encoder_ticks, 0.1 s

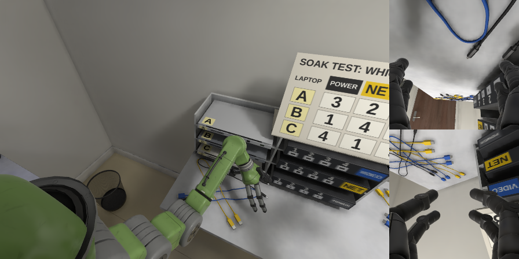R joints 24 2 55 101 58 -153 -21, 513 -422 1106, 56 -37 -74, 55 83 0, 45, tips 18 -30 146, 18 31 146, -18 31 146, -18 -31 147. L joints -14 24 10 77 84 -128 -110, 545 -72 863, -6 -61 -79, 100 -3 -5, 126, tips 18 74 146, 18 -74 147, -18 -74 147, -18 74 147. Torso joints 669. Base. Head 25 41. Camera 110 34 1523, 68 32 -66, 42 -91 0
2323,2070,2673,3192,2706,302,1804,45,18,-30,146,18,31,146,-18,31,146,-18,-31,147,1893,2326,2166,2921,3004,593,796,126,18,74,146,18,-74,147,-18,-74,147,-18,74,147,669,0,0,2048,2330,2518

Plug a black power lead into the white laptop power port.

2323,2069,2674,3192,2707,301,1805,45,18,-30,147,18,30,146,-18,31,146,-18,-30,147,1885,2355,2164,2905,2950,592,782,126,18,74,147,18,-74,147,-18,-74,147,-18,74,147,669,0,0,2048,2330,2518
